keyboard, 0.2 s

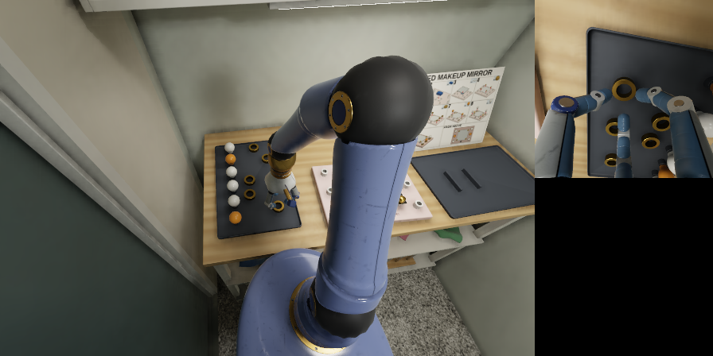R 38 646 395, 0 100 0, -98 0 20, 38, tips 0 -26 146, 23 13 147, -24 14 147. Base. Camera 706, 0 80 60, 100 0 0

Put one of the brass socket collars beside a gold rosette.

> f3
